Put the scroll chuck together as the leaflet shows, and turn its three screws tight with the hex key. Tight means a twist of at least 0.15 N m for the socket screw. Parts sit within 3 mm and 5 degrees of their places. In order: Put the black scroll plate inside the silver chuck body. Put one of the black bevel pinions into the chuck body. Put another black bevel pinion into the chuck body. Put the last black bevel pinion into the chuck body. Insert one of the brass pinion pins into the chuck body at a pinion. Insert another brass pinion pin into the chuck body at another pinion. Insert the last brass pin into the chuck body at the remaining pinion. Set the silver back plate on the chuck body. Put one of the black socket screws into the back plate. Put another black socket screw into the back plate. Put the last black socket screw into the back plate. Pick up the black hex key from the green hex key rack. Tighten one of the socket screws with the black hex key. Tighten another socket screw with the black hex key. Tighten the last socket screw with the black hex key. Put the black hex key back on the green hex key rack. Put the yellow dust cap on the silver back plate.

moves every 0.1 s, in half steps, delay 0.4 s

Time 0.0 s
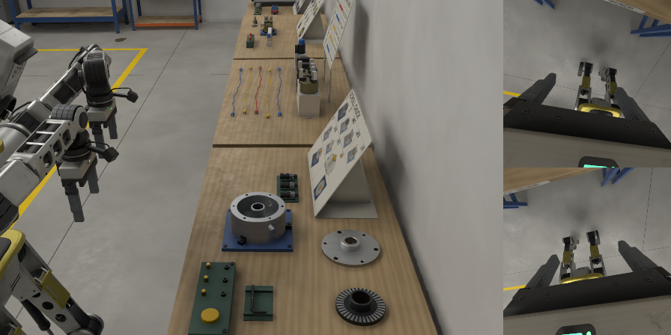C529 R401666505500600500498500400110e383623436 L397664576500600500498500400110e376622644

hold
B503500503
B512500512
B524501524
B536501536
B546502546
R502500502 B553502554
L500500502 B559503559
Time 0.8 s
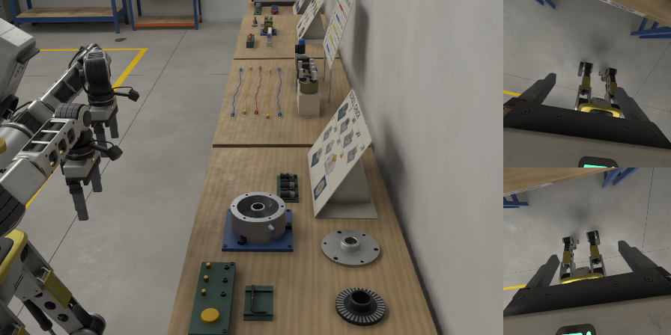C529 R405665507500600500500500400110e387623437 L399663578500600500500500400110e376622645

B562504563
B563504564
R500500502 B562504563
B558503559
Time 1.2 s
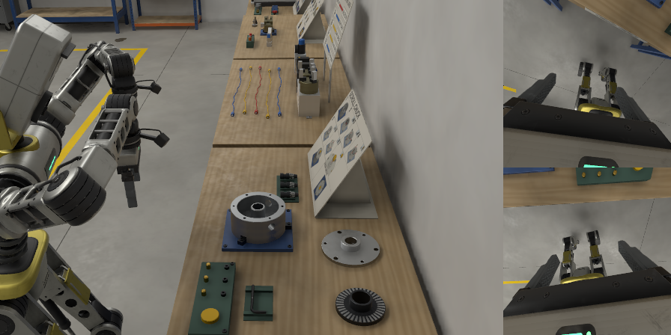C529 R430666521500600500515500401110e419623448 L413663590500600500515500401110e380622652

B552503553
L498500500 B545502546
B535501536
R498500498 B524501525
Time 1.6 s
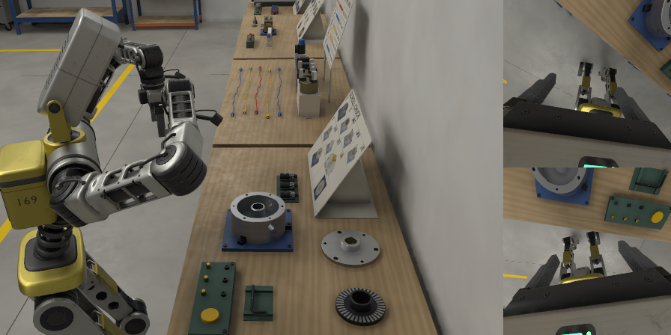C529 R459666545500600500534500406110e462623471 L429663609500600500534500406110e384622663

B513500513
L498498498
hold
L500500498
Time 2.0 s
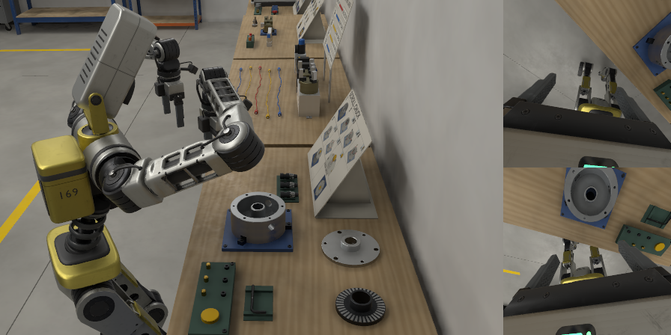C529 R475666563500600500546500411110e490623493 L437664624500600500546500411110e386622672

R500500500
hold
hold
hold
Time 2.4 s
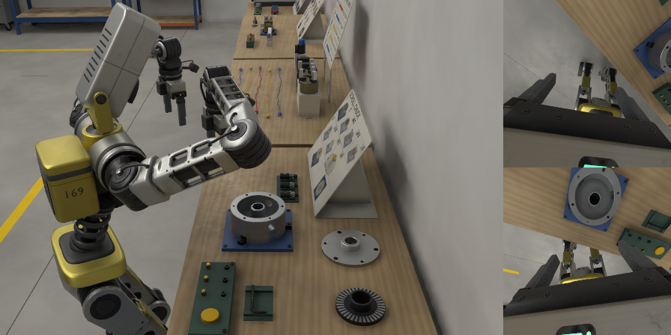C529 R476666565500600500547500412110e495623496 L437663625500600500547500412110e386622674

hold
R496502501503502504500
R488502504503506510500
R479502507506508515500
R469502510509512523500
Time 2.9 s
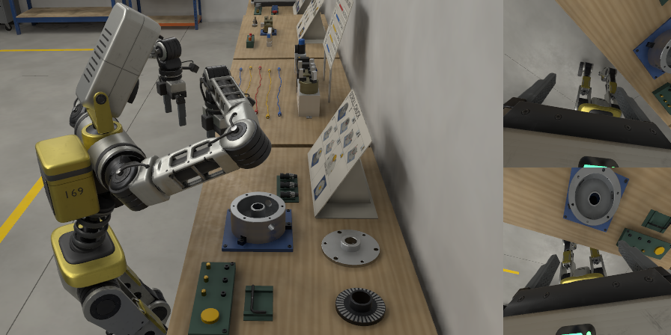C529 R476666565500600500547500412110e495623496 L438664625500600500547500412110e386622673

R461502511510518531500
R455498512511522537500
R450490517514526544500e501520478
R446478519513532551500
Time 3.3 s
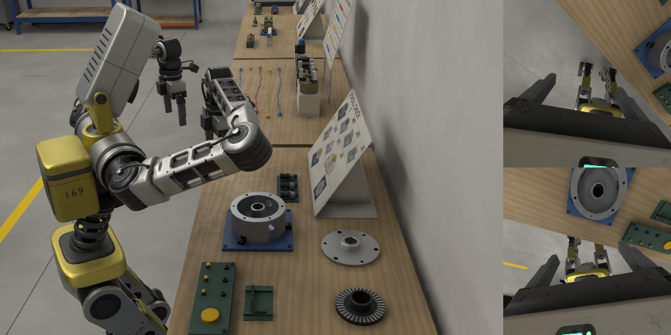C529 R473666566491600504542507410110e495624495 L438664625500600500547500412110e386622673

R444466522512538559500
R449454525511542565500
R457440528508546574500
R470426530503548580500
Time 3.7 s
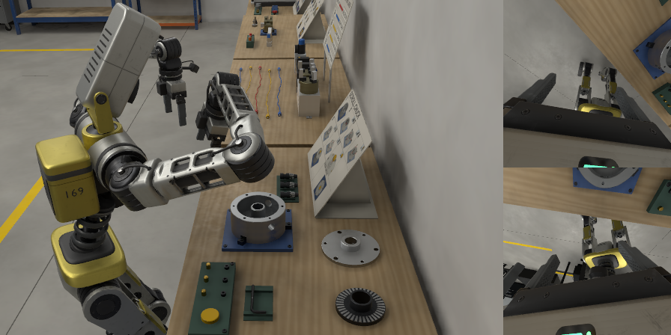C529 R462665569463591517520525405110e496629491 L438664625500600500547500412110e386622674

R488414532500552587500
R512406531495554596500
R540402527492554602500
R568404523489554609500
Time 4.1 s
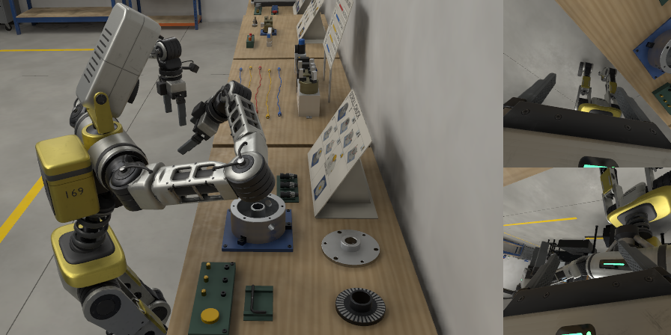C529 R452653575432561540472529408110e496636484 L438664625500600500547500412110e386622673

R597414515485554615500
R624434507482552622500
R647460496483548625500
R661490482483546629500
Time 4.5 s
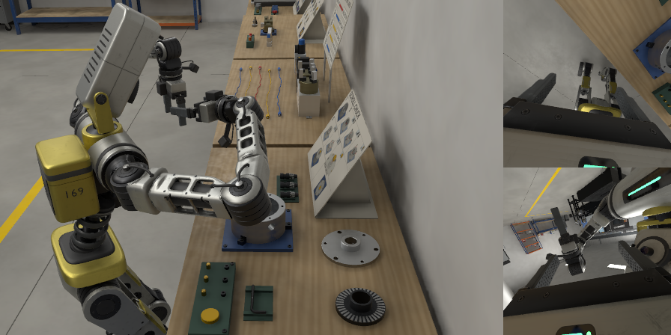C529 R457632581428510569431485429110e494645476 L438664625500600500547500412110e386622673

R667524467484546631500
R663560454486544633500
R649592439488544635500
R627620426488544635500
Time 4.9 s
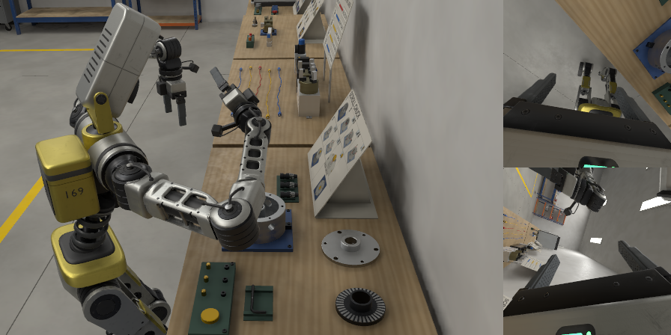C529 R485620582471472591458418461110e488652465 L438664625500600500547500412110e386622673

R599640412490546633500
R567648400491550626500
R538642392489552613500
R515628389487552599500
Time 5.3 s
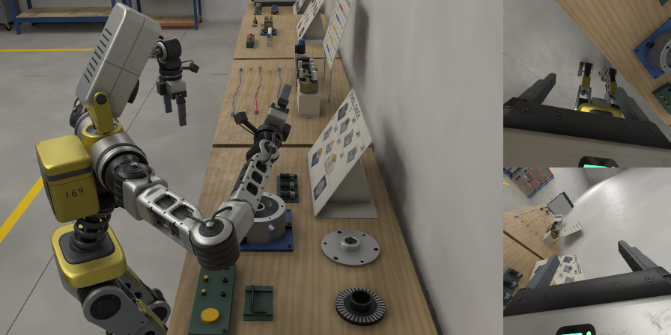C529 R520636571530485594542414473110e479656454 L438664625500600500547500412110e386622673

R495610390485550585500e457484480
R481590390482550575500e459480483
R469574391481550567500e464478487
R457562395482548561500
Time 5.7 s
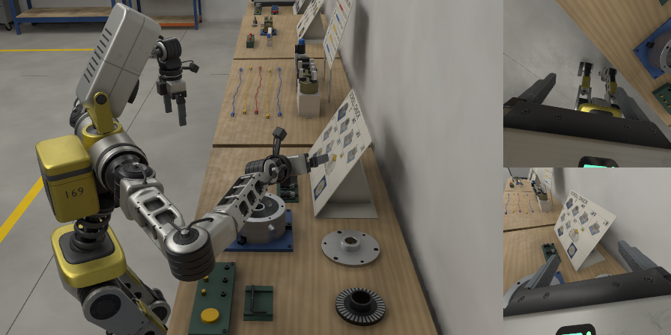C529 R533667549556534576583474451110e467655446 L438664625500600500547500412110e386622673

R448550402481546555500
R443538409480542549500
R440528417482540545500
R441518425483536541500
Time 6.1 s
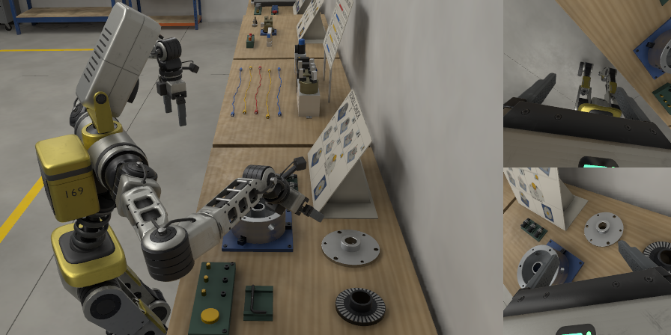C529 R527687524549573548563509423110e458651441 L438664625500600500547500412110e386622674

R443510435483532537500
R446504443482530533500
R451500452483526526500
R456498462487520522500
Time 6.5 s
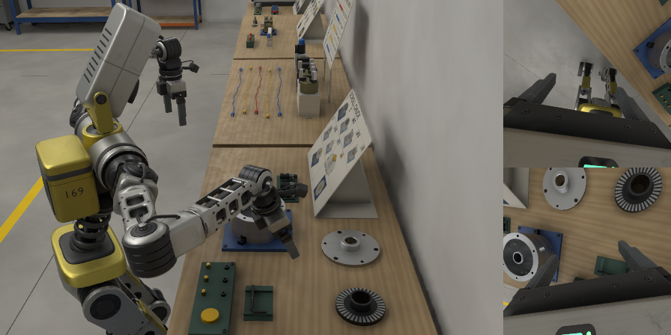C529 R515694505529593523529514406110e450647439 L438664625500600500547500412110e386622673

R463496469491516519500
R472496475492514515500
R479496483493510509500
R488498489495506505500
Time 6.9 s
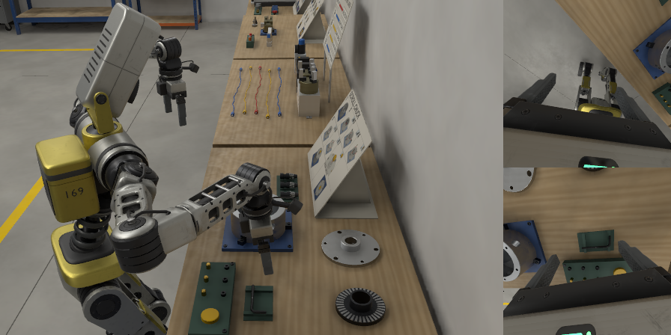C529 R503695492510599507505506400110e446643438 L438664625500600500547500412110e386622673

R495500495
hold
R500500500
hold
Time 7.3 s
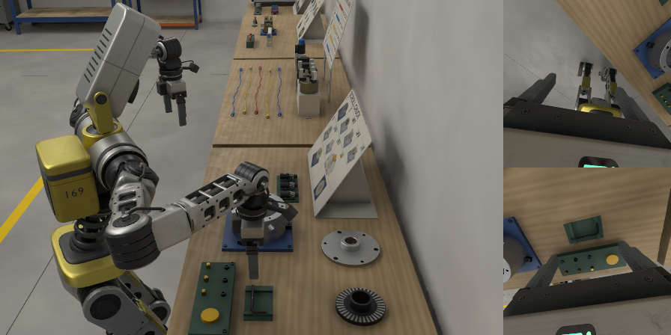C529 R497694487501600501496501400110e444641438 L438664625500600500547500412110e386622673

R500500500500500500470
R516506500
R536512499
R562522496
R582530495
R594534495
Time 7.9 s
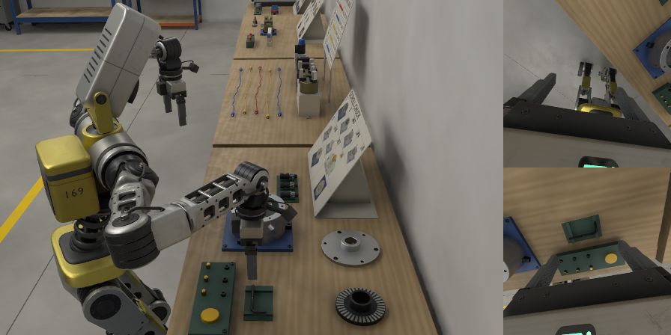C529 R497694487500600500495500400095e443641438 L438664625500600500547500412110e386622673

R598534495
R596534495500498500500
R596532495
R598534493
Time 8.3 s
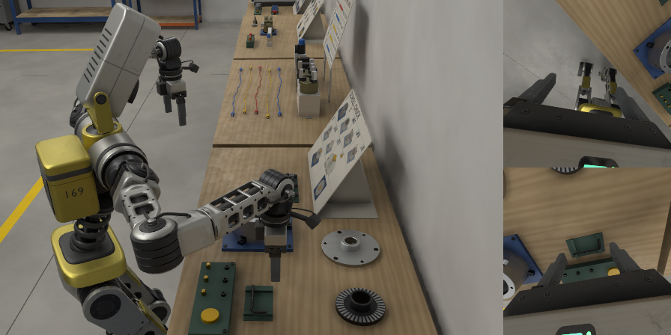C529 R512700486500600500495500400080e454646440 L438664625500600500547500412110e386622673

R598534495
R598534495
R596532495
R580526495
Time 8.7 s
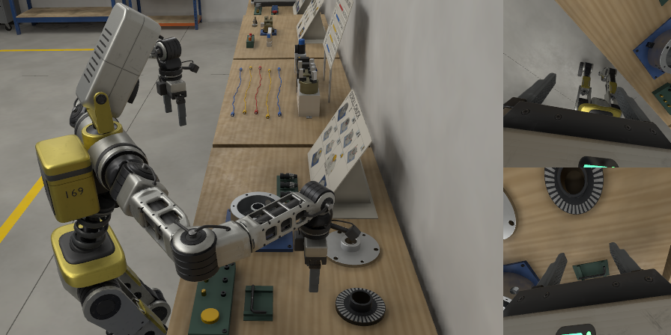C529 R533707485499600500496500400080e470657447 L438664625500600500547500412110e386622673

R560520496
R536510497
hold
hold
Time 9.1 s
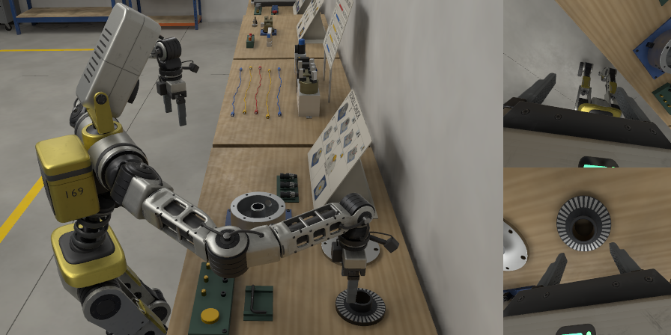C529 R554715485499600501496501400080e485667461 L438664625500600500547500412110e386622673

hold
R500522500
R500542500
R500544500500502500500
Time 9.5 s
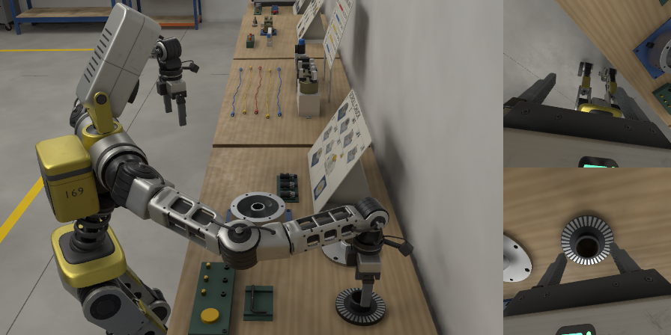C529 R560717484500600500496500400080e490668469 L438664625500600500547500412110e386622673

R500532500
R500516500
R500506500
hold
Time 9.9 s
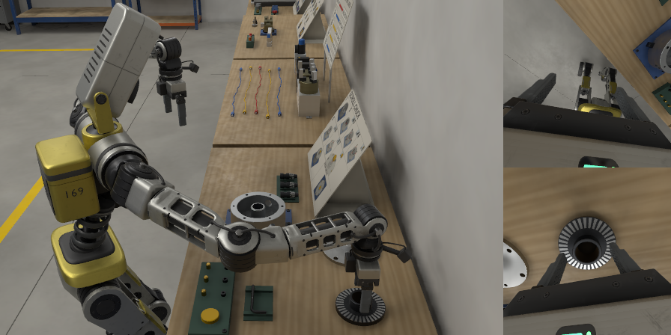C529 R560721484500600500496500400080e490670469 L438664625500600500547500412110e386622673

hold
R500498500500500500460
R500498500500500500460
R500500500500500500460
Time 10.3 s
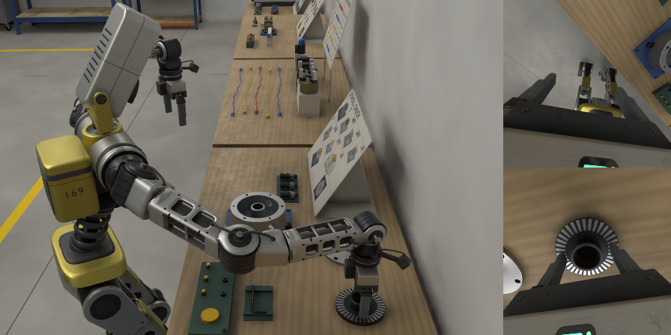C529 R560726484500600500495500400080e490672470 L438664625500600500547500412110e386622673

R500500500500500500490
R500498500500500500490
R500496500500500500490
R500492500
R500486500
R500476500
R500464500
R497454505
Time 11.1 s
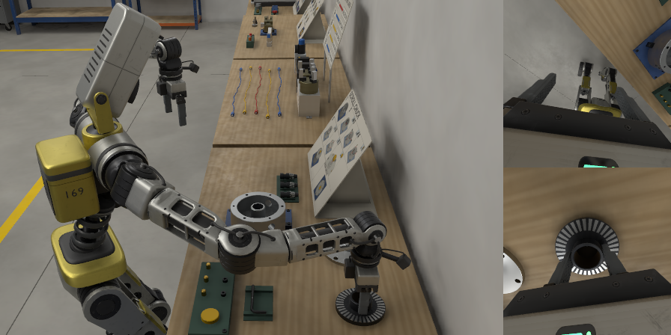C529 R560726484500600500495500400054e490672469 L438664625500600500547500412110e386622673

R493440511
R481440527
R464450547e487486480
R451462567e487490480
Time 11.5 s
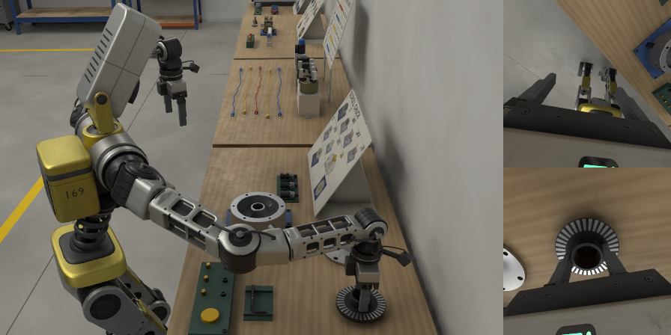C529 R560723484499600500495500400054e490671469 L438664625500600500547500412110e386622673

R444470576e490496485
R440476581e493498491
R443476583
R441476583
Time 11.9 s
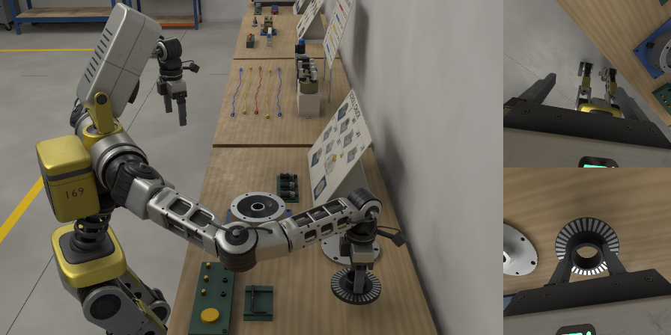C529 R556712490500600500495500400054e488668467 L438664625500600500547500412110e386622673

R441476583
R441476583
R441476585
R441476583e520496528
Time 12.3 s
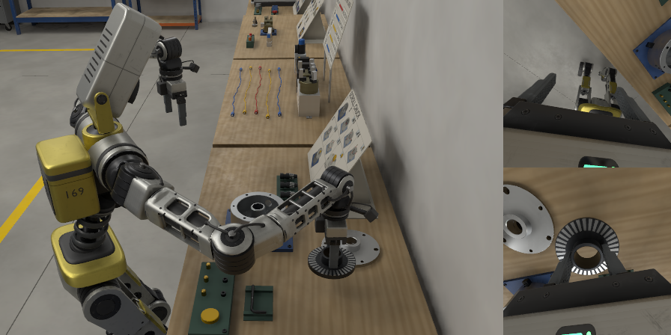C529 R543708507500600500495500400054e487667464 L438663625500600500547500412110e386622673

R441478583e525480533
R441480585e528482541
R441486585e529482547
R441490583e527480547
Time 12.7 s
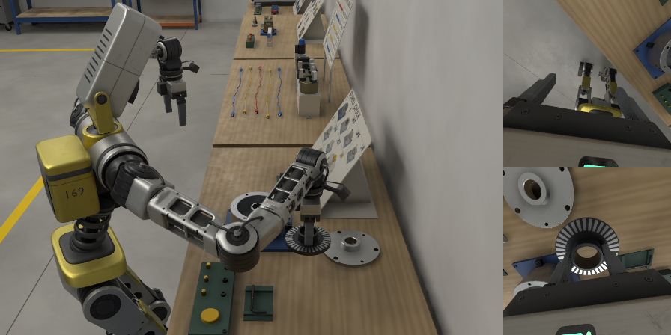C529 R530704525500600500495500400054e490669469 L438664625500600500547500412110e386622673

R441490583e528478557
R442490579e524484559
R449492572e520484558
R459494556e517484548
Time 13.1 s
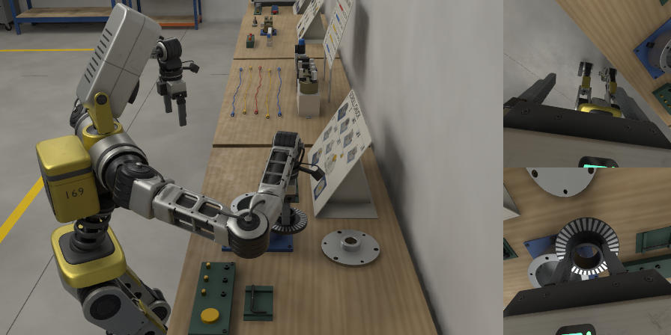C529 R519701541500600500495500400054e495666477 L438664625500600500547500412110e386622673

R471494538e511492537
R485490522e505498524
Re501498510
R498496500
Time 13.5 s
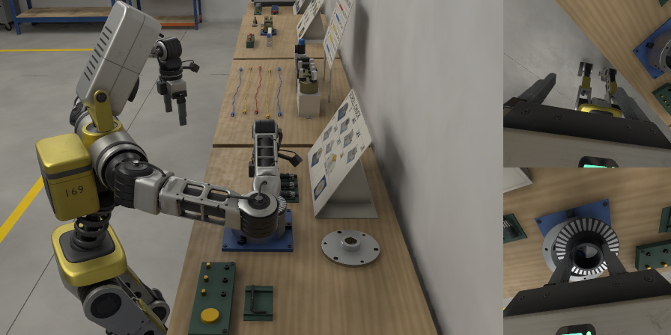C529 R504700560500600500495500400054e500662490 L438663625500600500547500412110e386621674

hold
hold
hold
hold
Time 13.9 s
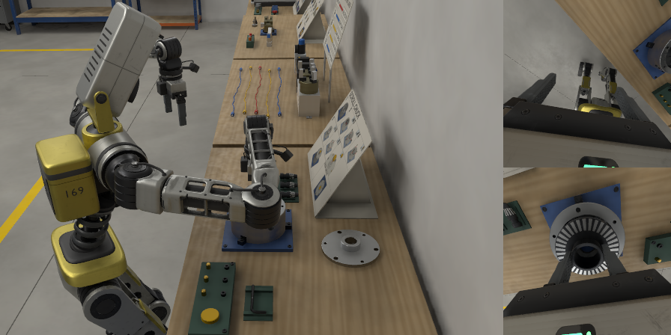C529 R500700565500600500495500400054e502661495 L438664625500600500547500412110e386622674

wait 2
R498502498
R498512498
R498518500
R498520500
R500524500
R498530500
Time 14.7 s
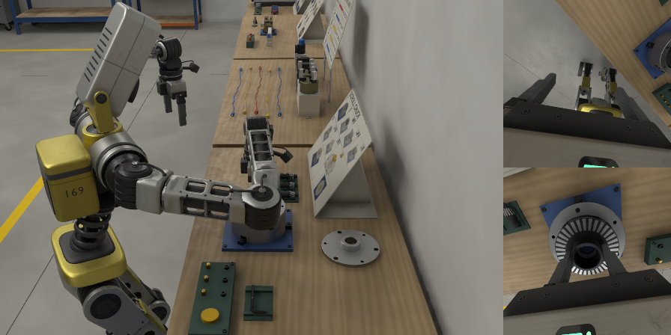C529 R500702565500600500495500400054e502662495 L438664625500600500547500412110e386622674

R500530498
R500528498e498510498
R498522500e500504498
R498514500e500502500
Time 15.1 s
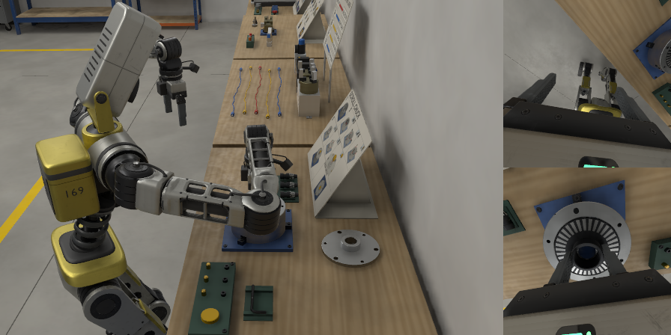C529 R500708565500600500495500400054e501665494 L438664625500600500547500412110e386622674

hold
hold
hold
R500502500500500500511
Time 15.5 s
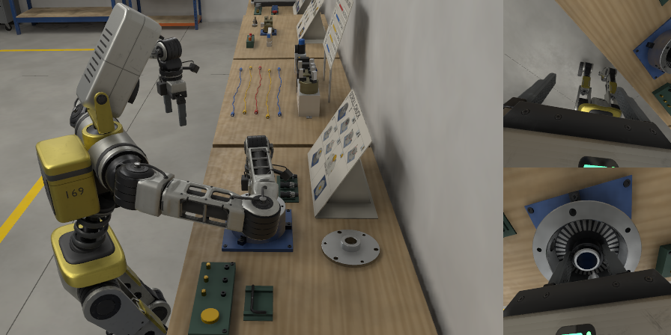C529 R500715565500600500495500400054e501668494 L438664625500600500547500412110e386622674

hold
R498502498
hold
R500492498
R500478500
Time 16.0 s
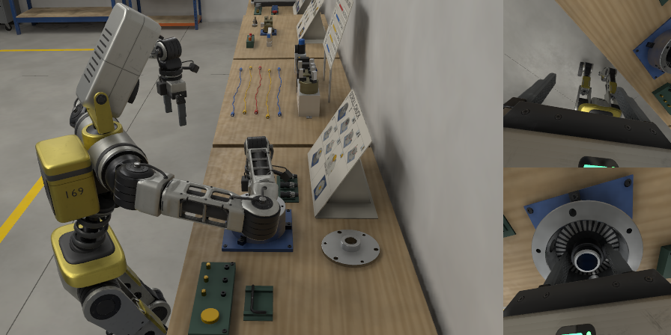C529 R500716565500600500495500400065e501668494 L438664625500600500547500412110e386622673

R500460500
R500446500
R500438500
R500434500e505462505
R500436500e505448503
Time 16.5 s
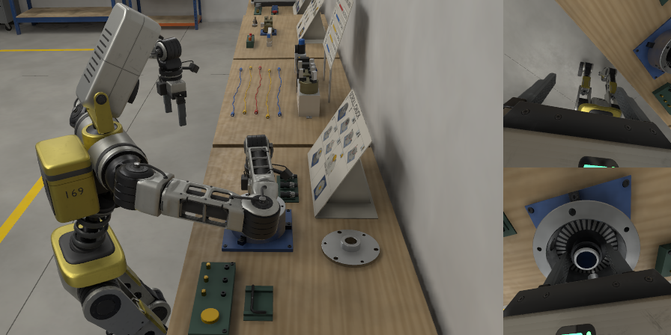C529 R500714565500600500495500400065e501667494 L438664625500600500547500412110e386622673

R500442500e501448506
R500458500e500464502
R500480500
hold
